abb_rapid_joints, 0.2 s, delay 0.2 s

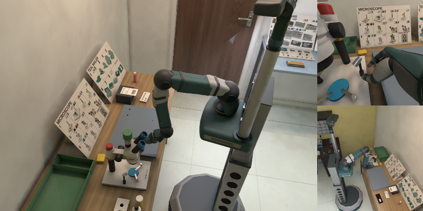R joints -26 68 123 -67 57, 479 249 63, 20 66 -72, 96 -27 3, 16, tips 16 25 124, 16 68 126, 7 44 66. Torso joints 779. Base. Camera 42 1157 1321, 23 -71 -66, -94 -34 4
MoveAbsJ [-26.4,68.1,123.2,-67.4,56.7], vmax, fine, tool0;
g_MoveTo 15.7;
Set_thumb [15.5,25.3,124.2];
Set_index [15.9,68.1,125.6];
Set_middle [6.7,43.9,65.9];
Set_torso [779.3];
Set_base [0.0,0.0,0.0];

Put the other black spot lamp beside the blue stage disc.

MoveAbsJ [-24.7,58.4,128.6,-53.2,63.1], vmax, fine, tool0;
g_MoveTo 17.5;
Set_thumb [15.6,23.5,124.2];
Set_index [14.9,69.1,125.7];
Set_middle [6.7,43.5,73.8];
